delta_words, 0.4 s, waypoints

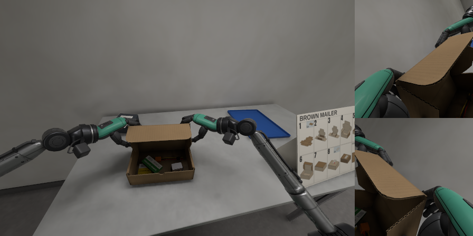R 48 332 371, -53 84 16, -63 -51 58, 50, tips 17 15 124, 21 80 125, 4 79 125, -13 80 122, -28 82 109. L -158 332 346, 47 83 30, -47 52 -71, 51, tips 16 -14 124, 21 -81 125, 4 -79 125, -13 -80 122, -28 -82 110. Base. Head -10 26. Camera 1293, 1 56 83, 100 -3 0

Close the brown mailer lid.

R right 2 down 24 near 17 tipaway 17 cw 3 tipright 1 close 1t500501500i500500500m500500500r500500500l500499500 L right 3 down 25 near 16 tipaway 16 ccw 3 tipleft 5 close 3t500498500i500503500m500499499r500500500l500501500 B500500500
